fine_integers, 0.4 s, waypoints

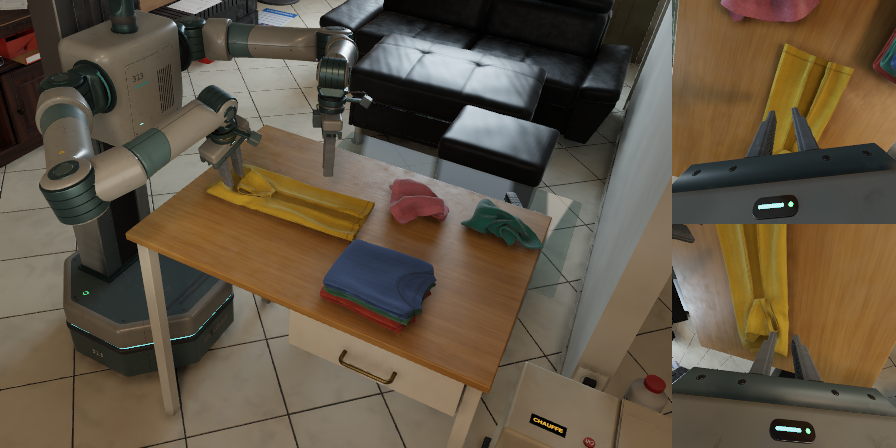R 458 -116 872, -11 35 -93, -12 -93 -34, 29. L 633 57 865, 3 -3 -100, 51 -86 5, 30. Base. Camera 1189 -1152 1728, -31 72 -62, 89 45 7
45784,-11591,87185,-27801,1465,1795,2887,63320,5709,86498,29899,8161,352,2963,0,0,0

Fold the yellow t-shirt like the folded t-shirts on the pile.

44747,-12343,87643,-26816,8586,2233,2887,54325,8194,87286,26363,13462,-1035,2963,0,-1,0
